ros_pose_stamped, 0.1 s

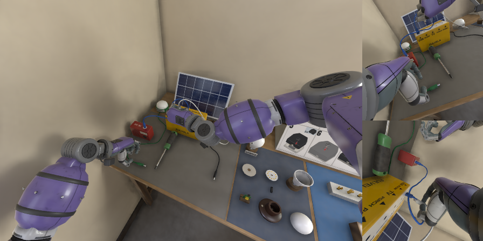R 592 -142 163, 93 -30 -22, 30 95 -1, 0, tips 18 35 106, 19 54 108, 6 45 63, -10 43 56. L 474 78 44, -12 -17 -98, -81 58 0, 12, tips 17 -28 106, 18 -66 108, 6 -43 74, -10 -40 66. Base. Camera 135 -23 575, 66 -19 -72, -28 -96 0
right_pose: {position: {x: 0.5917, y: -0.1418, z: 0.1629}, orientation: {x: 0.117, y: 0.771, z: -0.098, w: 0.618}}
right_gripper: {position: 0.0000}
right_thumb: {thumb_x: 0.0179, thumb_y: 0.0351, thumb_z: 0.1059}
right_index: {index_x: 0.0188, index_y: 0.0542, index_z: 0.1080}
right_middle: {middle_x: 0.0065, middle_y: 0.0453, middle_z: 0.0628}
right_ring: {ring_x: -0.0104, ring_y: 0.0427, ring_z: 0.0557}
left_pose: {position: {x: 0.4739, y: 0.0781, z: 0.0443}, orientation: {x: 0.453, y: -0.885, z: 0.048, w: 0.093}}
left_gripper: {position: 0.0116}
left_thumb: {thumb_x: 0.0170, thumb_y: -0.0281, thumb_z: 0.1064}
left_index: {index_x: 0.0178, index_y: -0.0661, index_z: 0.1081}
left_middle: {middle_x: 0.0064, middle_y: -0.0433, middle_z: 0.0742}
left_ring: {ring_x: -0.0099, ring_y: -0.0403, ring_z: 0.0657}
base: {forward: 0.0000, left: 0.0000, turn_left: 0.000}

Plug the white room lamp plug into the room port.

right_pose: {position: {x: 0.6132, y: -0.1477, z: 0.1470}, orientation: {x: 0.111, y: 0.769, z: -0.093, w: 0.623}}
right_gripper: {position: 0.0004}
right_thumb: {thumb_x: 0.0197, thumb_y: 0.0499, thumb_z: 0.0978}
right_index: {index_x: 0.0223, index_y: 0.0403, index_z: 0.0979}
right_ring: {ring_x: -0.0104, ring_y: 0.0423, ring_z: 0.0565}
left_pose: {position: {x: 0.4738, y: 0.0779, z: 0.0444}, orientation: {x: 0.453, y: -0.885, z: 0.048, w: 0.093}}
left_gripper: {position: 0.0120}
left_thumb: {thumb_x: 0.0165, thumb_y: -0.0275, thumb_z: 0.1064}
left_index: {index_x: 0.0178, index_y: -0.0663, index_z: 0.1082}
left_middle: {middle_x: 0.0064, middle_y: -0.0433, middle_z: 0.0743}
left_ring: {ring_x: -0.0098, ring_y: -0.0402, ring_z: 0.0652}
base: {forward: -0.0001, left: 0.0001, turn_left: 0.000}
